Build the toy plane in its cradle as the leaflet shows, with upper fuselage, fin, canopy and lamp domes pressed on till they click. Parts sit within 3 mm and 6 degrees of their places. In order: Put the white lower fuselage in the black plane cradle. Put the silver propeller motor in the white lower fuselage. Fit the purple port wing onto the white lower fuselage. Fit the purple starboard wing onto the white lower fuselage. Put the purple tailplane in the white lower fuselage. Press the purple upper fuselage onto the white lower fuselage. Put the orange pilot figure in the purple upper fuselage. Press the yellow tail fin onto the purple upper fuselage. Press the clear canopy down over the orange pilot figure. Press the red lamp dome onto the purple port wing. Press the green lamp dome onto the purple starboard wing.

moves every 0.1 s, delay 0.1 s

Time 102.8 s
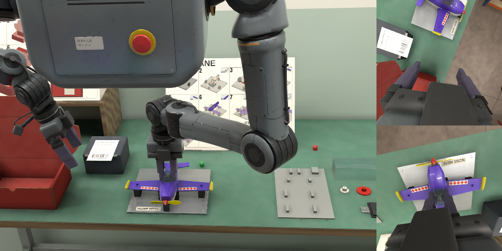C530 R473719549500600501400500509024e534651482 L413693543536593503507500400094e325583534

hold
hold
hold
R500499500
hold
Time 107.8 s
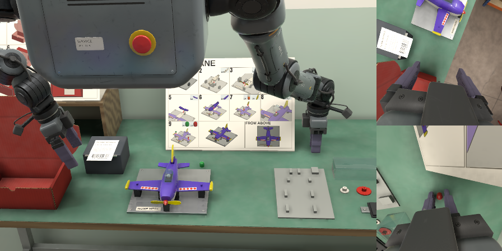C530 R589735602500600500510500600025e545636537 L413693542536593503507500400094e325584534

hold
hold
hold
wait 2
R500491500
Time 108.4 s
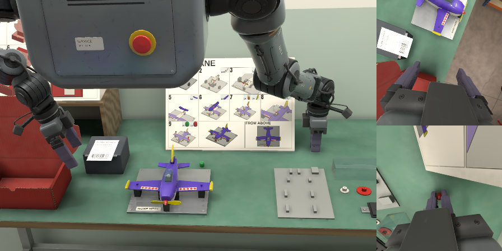C530 R589735602500600500510500600013e545636537 L413693542536593503507500400094e325584534

R499483499
R494482496
R487483492
R476483486e477517476
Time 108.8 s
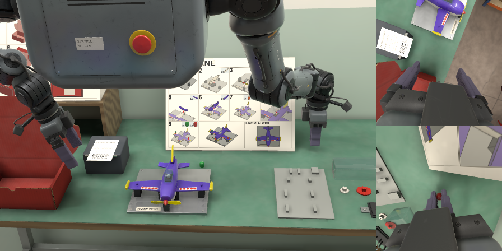C530 R588728601500600500510500600013e542639532 L413693543536593503507500400094e325584534

R467484481
R460488478
R459490476
R458491475
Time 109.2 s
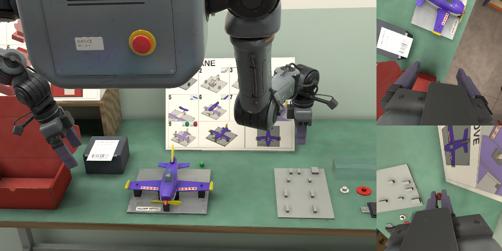C530 R573721592500600500510500600013e532647518 L413693542536593503507500400094e325584534

R457493475
R456494476
R456495476
R457496476
